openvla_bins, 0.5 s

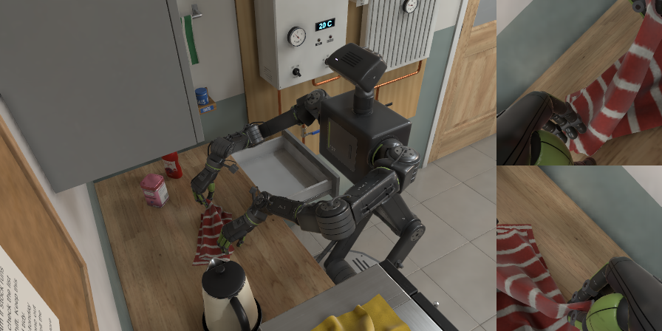R -155 140 1451, 8 79 61, -81 41 -42, 0, tips 15 40 125, 21 53 126, 3 48 126, -13 47 122, -27 49 109. L -57 280 1367, -7 80 59, 97 -9 23, 31, tips 15 -24 124, 21 -70 125, 4 -70 125, -13 -71 122, -28 -73 109. Base. Camera 2002, -9 -78 -62

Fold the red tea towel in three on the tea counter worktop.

128 128 128 128 128 128 0 128 128 128 128 128 128 128 128 128 128 128 128 128 128 128 128 131 132 128 126 130 85 128 128 128 128 128 128 128 128 128 128 128 128 128 128 128 128 128 128
